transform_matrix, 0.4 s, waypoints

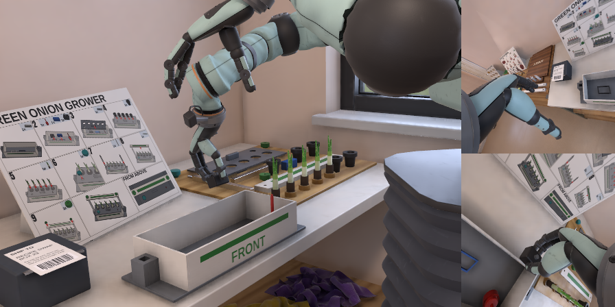R 461 -213 114, -40 17 -90, 56 -73 -38, 23, tips 12 21 105, 20 56 105, 5 56 105. L 458 115 334, 0 0 -100, -100 0 0, 81, tips 13 10 103, 18 -89 104, 3 -90 105. Base. Camera 454 818 421, -2 -97 -25, -100 3 -5
right matrix: 0.723 0.564 -0.399 0.461 0.662 -0.731 0.166 -0.213 -0.198 -0.384 -0.902 0.114; gripper: 0.023; thumb: 0.012 0.021 0.105; index: 0.020 0.056 0.105; middle: 0.005 0.056 0.105
left matrix: 0.001 -1.000 -0.002 0.458 -1.000 -0.001 0.001 0.115 -0.001 0.002 -1.000 0.334; gripper: 0.081; thumb: 0.013 0.010 0.103; index: 0.018 -0.089 0.104; middle: 0.003 -0.090 0.105
base: 0.000 0.000 0.000

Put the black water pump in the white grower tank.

right matrix: 0.686 0.683 -0.251 0.502 0.698 -0.715 -0.039 -0.073 -0.206 -0.149 -0.967 0.098; gripper: 0.008; thumb: 0.014 0.038 0.100; index: 0.019 0.046 0.103; middle: 0.005 0.048 0.102
left matrix: 0.001 -1.000 -0.002 0.458 -1.000 -0.001 0.000 0.116 0.000 0.002 -1.000 0.334
